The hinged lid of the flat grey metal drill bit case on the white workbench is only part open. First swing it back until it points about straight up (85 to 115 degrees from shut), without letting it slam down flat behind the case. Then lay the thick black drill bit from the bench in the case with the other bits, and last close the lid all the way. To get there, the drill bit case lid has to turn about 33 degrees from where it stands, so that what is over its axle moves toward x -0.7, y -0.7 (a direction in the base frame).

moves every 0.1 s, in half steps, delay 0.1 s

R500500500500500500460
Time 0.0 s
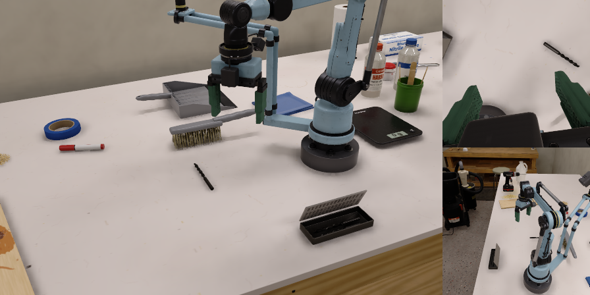C529 R507602463500600500409500540094

R506504497500502500460
R515510492502506501460
R532520483504514502500
R548530474503522504460
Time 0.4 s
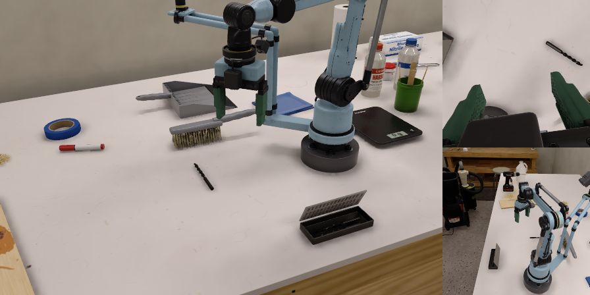C529 R510603462499600501410499543077

R564540466504528505460
R573546462504532505471
R576546461504534505500
R576546461504534505500
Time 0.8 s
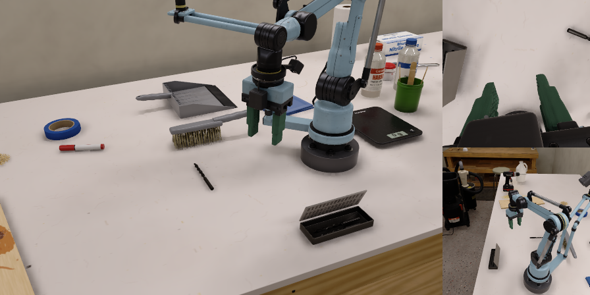C529 R524612455496600505422494562043

R574546460505532503500
R574546460505532503500
R576546459504534505500
R578546460504534505500
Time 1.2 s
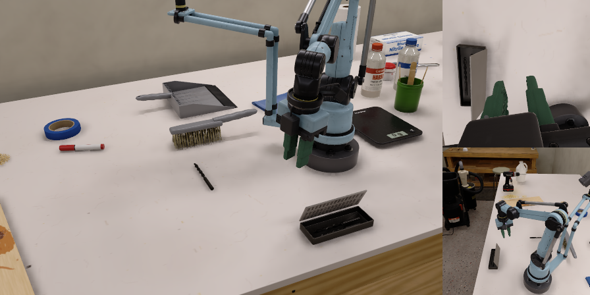C529 R540622446494599510439488579027

R576544461505532503500
R571542461504530502500
R557532470502524501500
R538522480502516501500
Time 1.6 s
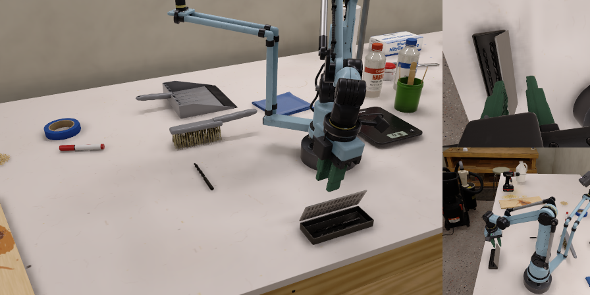C529 R556632438493599515459483590027

R520512488502510501500
R507504495
hold
hold
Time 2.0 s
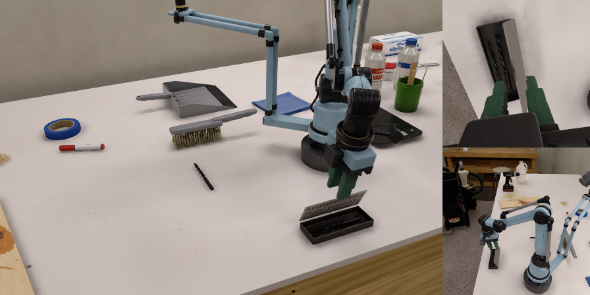C529 R559634436493598517465482592027

R501516503
R501534507
R497540514496498498500
R494534519493498496500
R490520527488500496500
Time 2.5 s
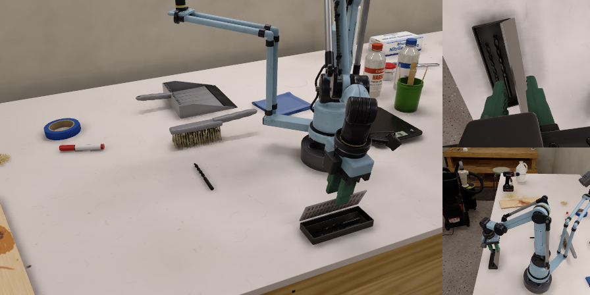C529 R559639438494599515464483592027

R488504530487500495500
R488496530487500495500
R488498530487500495500
R489500524488500496500
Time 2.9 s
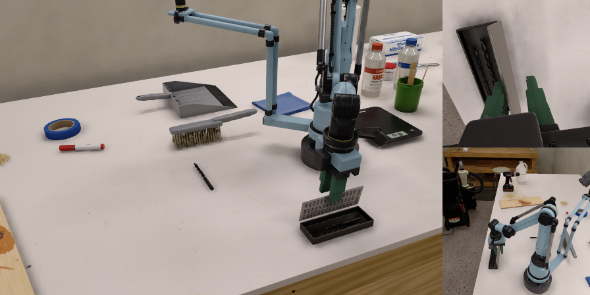C529 R557642444497600506464493593027

R493500517492500498500
hold
R499500502
hold
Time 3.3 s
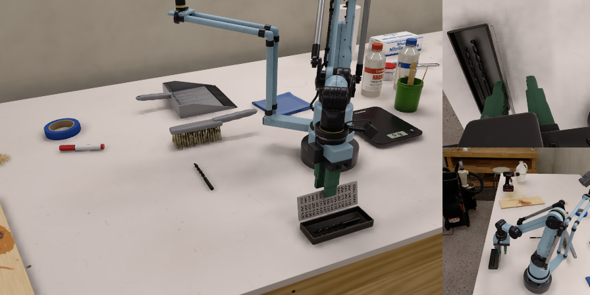C529 R556642447499600500464500593027

hold
R500486500
R497472501500502500508
R481464510500514500500
R459466521498528499500
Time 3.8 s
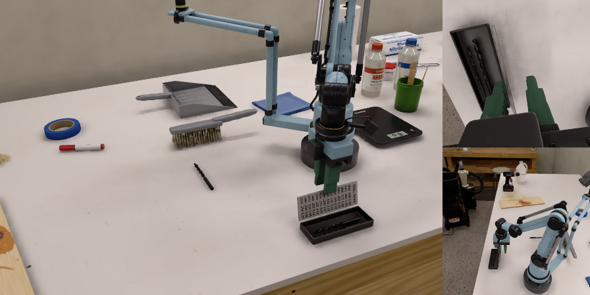C529 R555639447499600500464500593027

R433480536500542500500
R415496547500552500500
R408504553500556500500
R408506553500558500500
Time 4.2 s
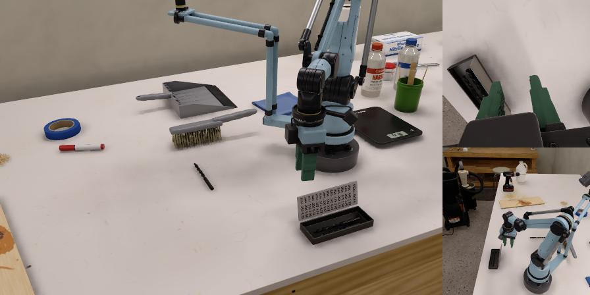C529 R542634455500600500493500600035

R410504554502558501500
R411504554502556501500
R410506554502556501500
R407506554502558501500
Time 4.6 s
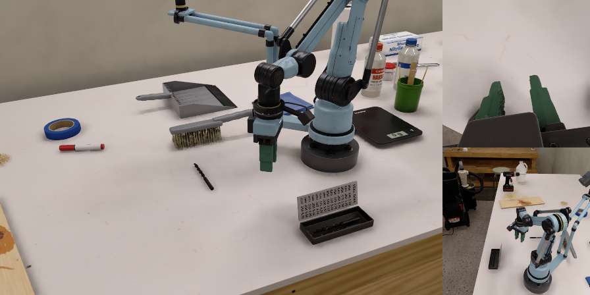C529 R523635466501600499535500594035

R407506554502558501500
R408508553501556503500
R406508552501558503500
R409510551502558501500
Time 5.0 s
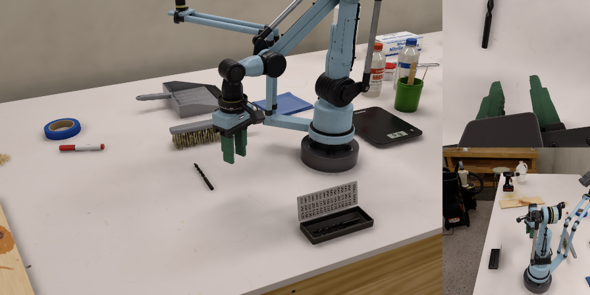C529 R503636478501600499571500571035

R422524544502548501500
R440540536502536501500
R464542521502522501500
R486534509
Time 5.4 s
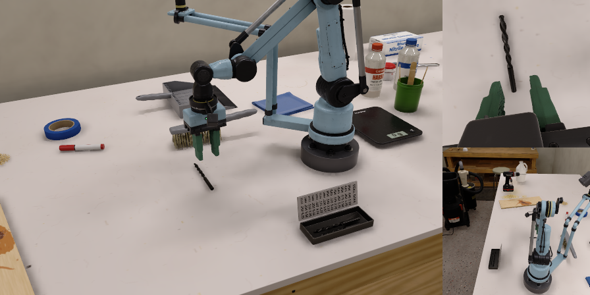C529 R486641488501600500591499541035

R497520501
hold
hold
hold
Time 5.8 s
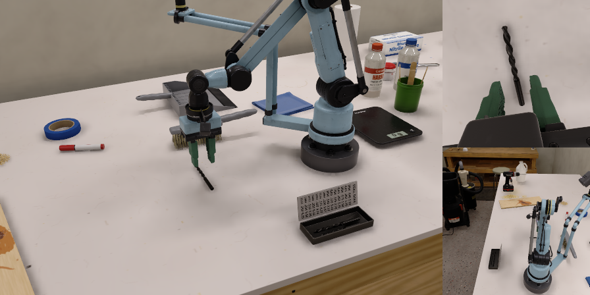C529 R484646489500600500592500538035

R497514501
R496528500
R496540500
R497546501
R497538501
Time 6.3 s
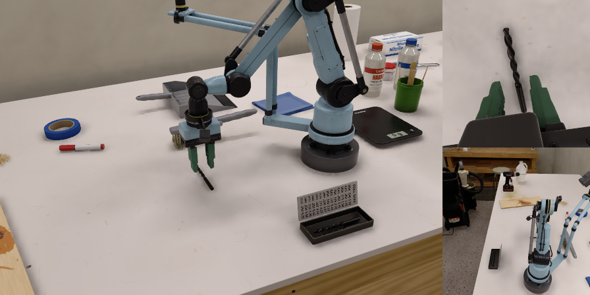C529 R484651489500600500592500538035

R499526502
R500514500
hold
hold
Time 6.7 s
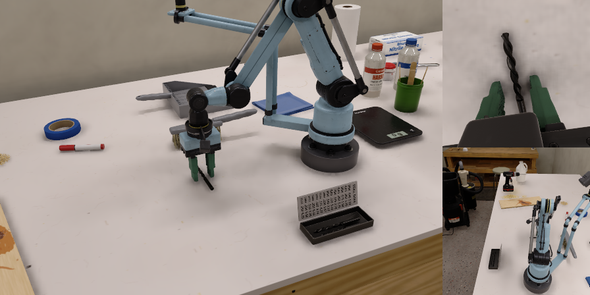C529 R483658489500600500592500538035

R500500500500500500472
hold
hold
hold
hold
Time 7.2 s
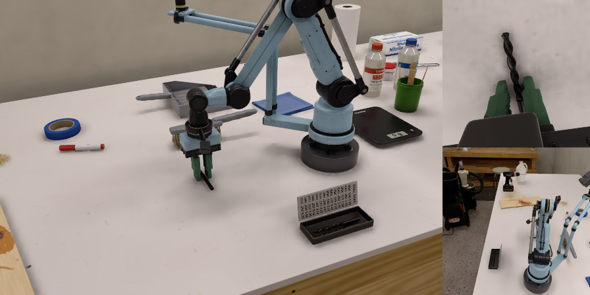C529 R483658489500600500592500538013

hold
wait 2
R500484500
R506468497500496500500
R529458479500482500500
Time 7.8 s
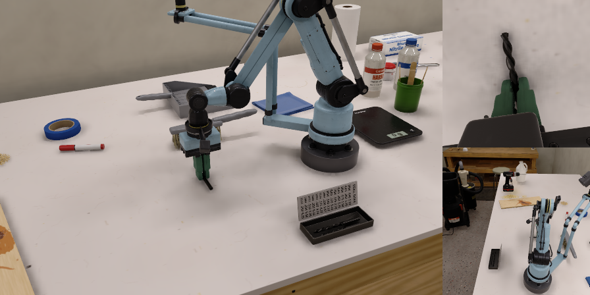C529 R483656489500600500592500538009

R555454461500468500500
R572452450500458500500
R579452447500454500500
R581456446500452500500
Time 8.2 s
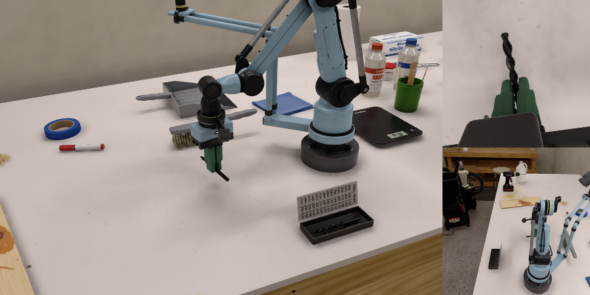C529 R494646482500600500582500557009

R582458444498452499500
R586464442498452499500
R589472441500450500500
R589482441500448500500
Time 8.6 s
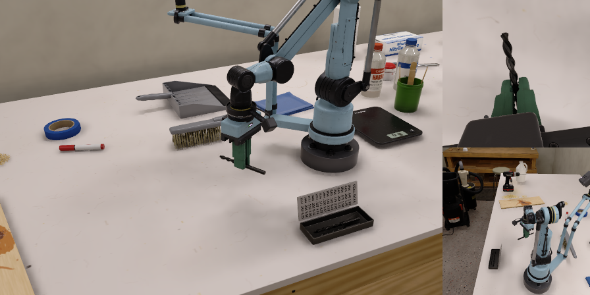C529 R512637469500600500557500582009

R591490438499446497500
R591496438499448497500
R589500437499448497500
R590500435498448499500
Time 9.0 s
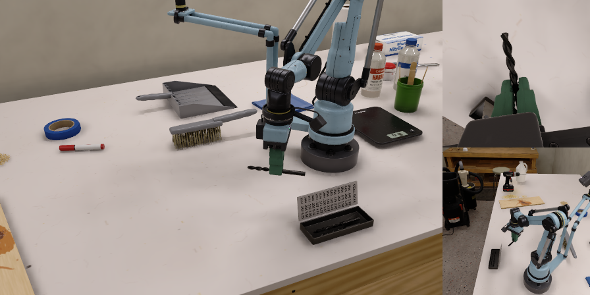C529 R531635456499600500521500598009

R589500437498448499500
R585500439501450498500
R579500443501454498500
R562500456498464499500
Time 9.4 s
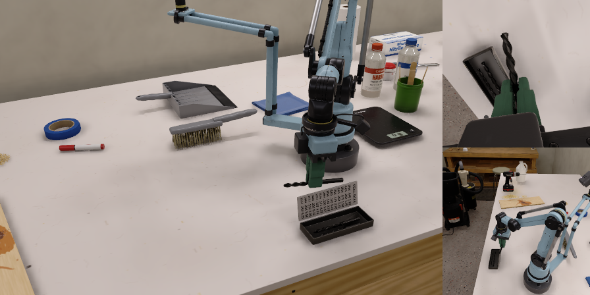C529 R550635443499600501482499598009

R540500472498476499500
R519500485
hold
R500500500499500497500
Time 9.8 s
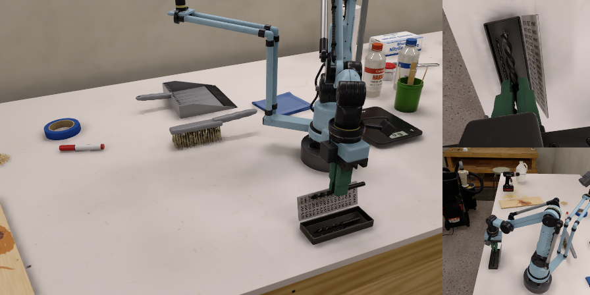C529 R560635437499600500464500593009

hold
hold
R500518500
R500540500
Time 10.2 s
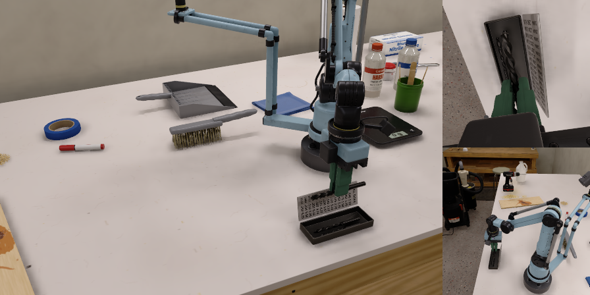C529 R560635437500600500464500593009

R500560500
R500570500
R500558500
R500538500
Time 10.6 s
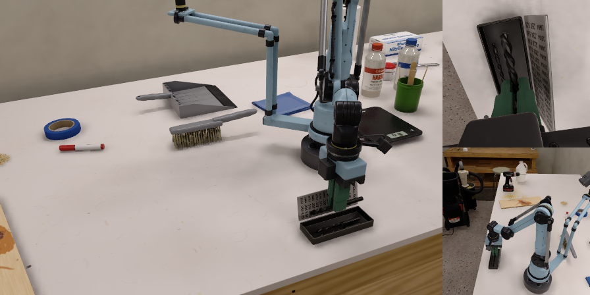C529 R560647437500600500464500593009

R500528500
R499522502500500500505
R499512502
hold
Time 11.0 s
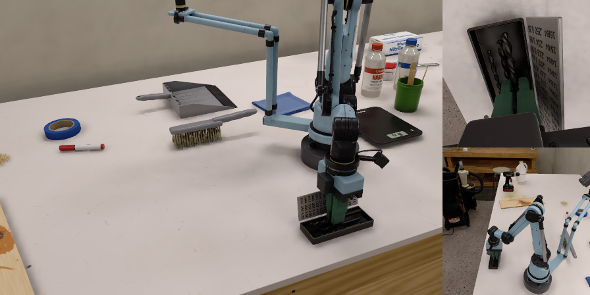C529 R560654437500600500464500593009

hold
hold
hold
hold
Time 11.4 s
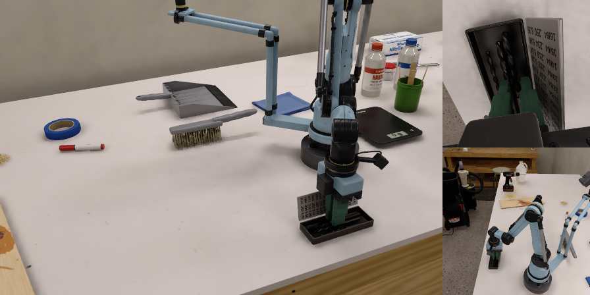C529 R560654437500600500464500593014

hold
R501482498
R501460498500500500511
R499432497
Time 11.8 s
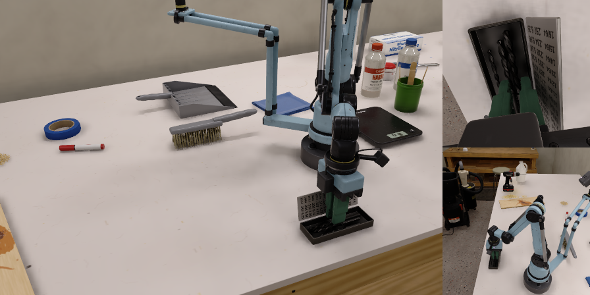C529 R560652437500600500464500593014

R498412499
R491420520
R484448542
R483494543
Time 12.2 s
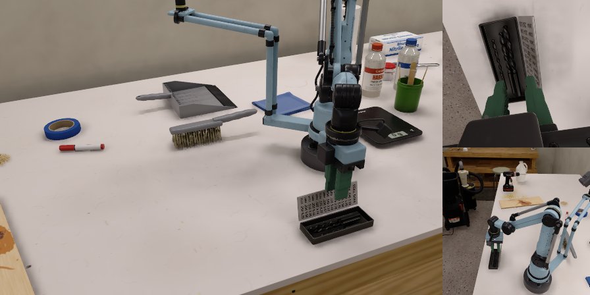C529 R559635439500600500464500593025

R486532534502500501500
R496546512505500503500
R504542488511500506500
R510528473517500507500
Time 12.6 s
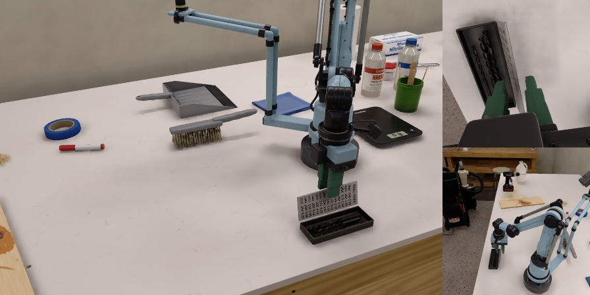C529 R557641444499600502464498593025

R512516465523500508500
R514514462523500508500
R515516465520500509500
R511518472519500508500
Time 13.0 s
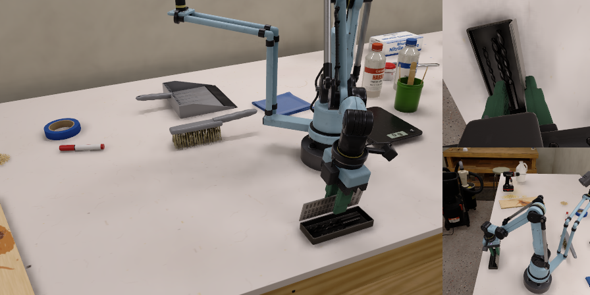C529 R559646437493598518465481592025

R511518476517500507500
R509518480515500506500
R505516482512500504500
R504512484508500502500
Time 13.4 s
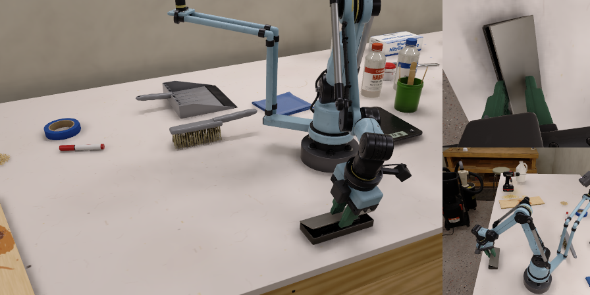C529 R562650432488595530466468588025

R506510485
R506514489
R503518495
R501512498
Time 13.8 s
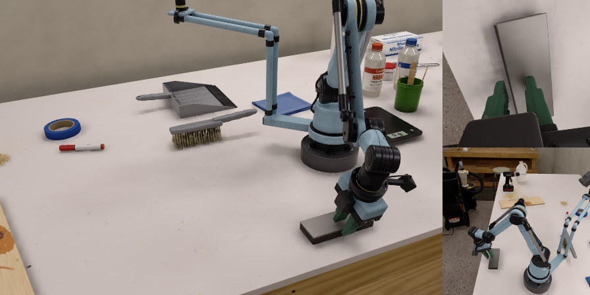C529 R563652429488594532466465587025

hold
hold
R502488496
R503474490498500499540
R505456487492500498540
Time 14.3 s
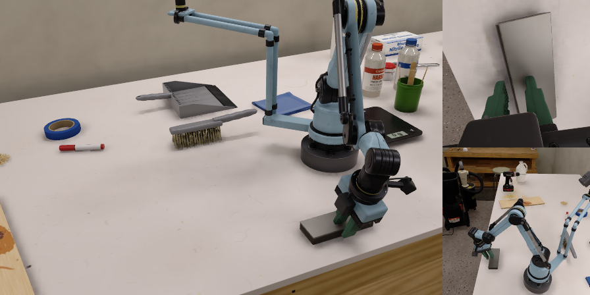C529 R563653429488594532466466588025

R508442486487500495540
R506436489480500491540
R503436490472500489540
R502440492470500488540
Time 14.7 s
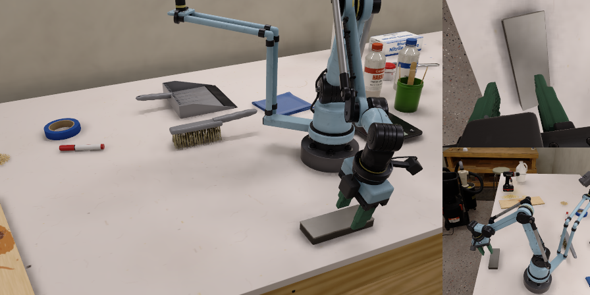C529 R564641426491597523465476590053

R503446495472500489527
R502460496479500493500
R502476496487500495500
R499488497493500496500
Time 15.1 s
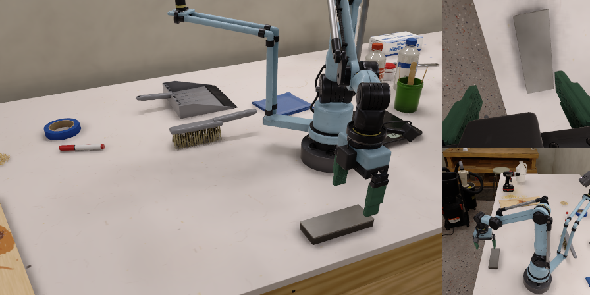C529 R564629425499600503464497593094

hold
hold
hold
hold
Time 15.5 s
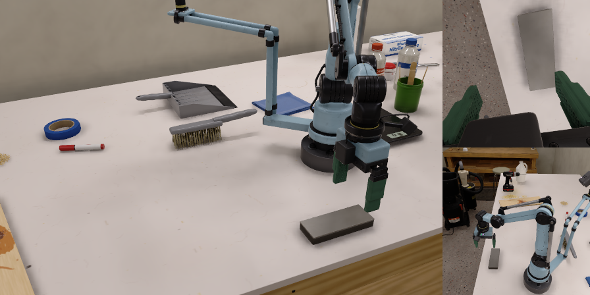C529 R564628424500600500464500593094

hold
hold
hold
hold
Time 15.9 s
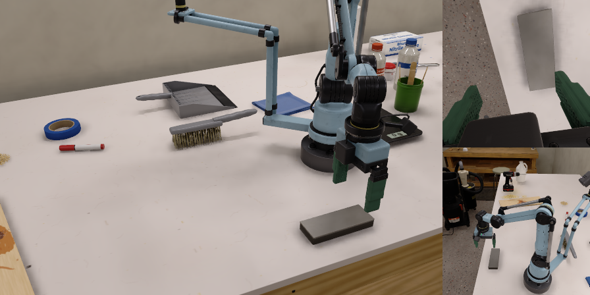C529 R564628424500600500464500593094

hold
hold
hold
hold
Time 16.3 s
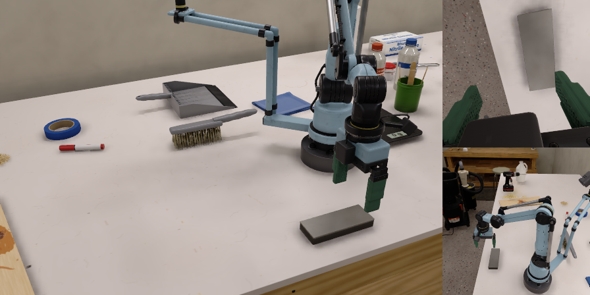C529 R564628424500600500464500593094

done
